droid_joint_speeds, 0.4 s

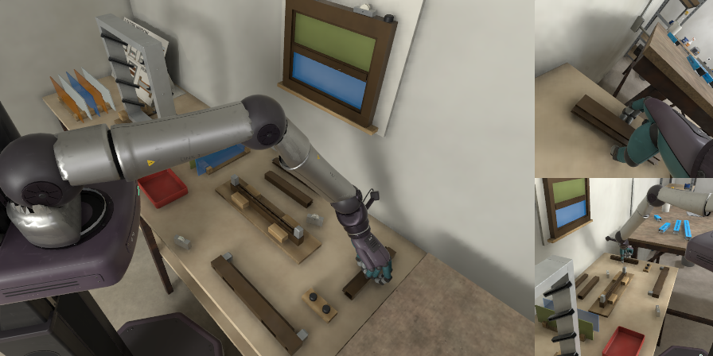R joints -11 90 -4 51 -54 39 113, 699 3 18, 0 0 -100, 52 -86 0, 48, tips 15 16 124, 24 78 125, 6 78 125, -10 40 66, -21 39 60. Torso joints 821. Camera 315 -446 845, 15 72 -68, 98 -20 0

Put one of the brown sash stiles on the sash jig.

[0.00, 0.00, 0.00, 0.00, 0.00, 0.00, 0.00, 0.61, 0.000, 0.012, 0.000, 0.000, -0.012, 0.000, 0.000, -0.014, -0.001, 0.000, 0.000, 0.000, 0.000, 0.000, 0.000, 0.000]
